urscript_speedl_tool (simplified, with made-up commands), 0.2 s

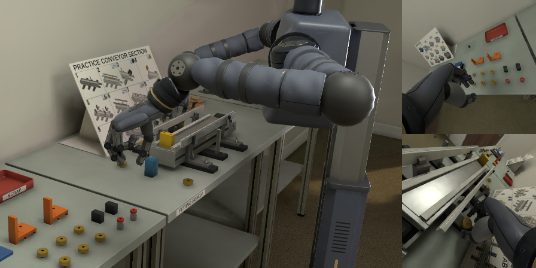R -27 644 1911, 0 100 0, -28 0 -96, 24, tips 15 20 125, 15 74 125, 6 43 74, -10 40 66, -21 39 60. L -112 462 1126, 0 100 0, 100 0 -3, 21, tips 15 -28 125, 24 -65 125, 6 -64 125, -10 -40 66, -21 -39 60. Base. Camera 684, 2 33 94, 100 -7 0

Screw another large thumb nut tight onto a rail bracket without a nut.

right: speedl(in_tool([0.000, 0.000, -0.069, 0.00, 0.00, 0.00]), a=5)
right: rq_move(192)
right: set_thumb([0.000, 0.000, 0.000])
right: set_index([0.000, 0.000, 0.000])
right: set_middle([0.000, 0.000, 0.000])
right: set_ring([0.000, 0.000, 0.000])
right: set_little([0.000, 0.000, 0.000])
left: speedl(in_tool([0.000, 0.000, 0.000, 0.00, 0.00, 0.00]), a=5)
left: rq_move(199)
left: set_thumb([0.000, 0.000, 0.000])
left: set_index([0.000, 0.000, 0.000])
left: set_middle([0.000, 0.000, 0.000])
left: set_ring([0.000, 0.000, 0.000])
left: set_little([0.000, 0.000, 0.000])
set_base([0.000, 0.000, 0.00])
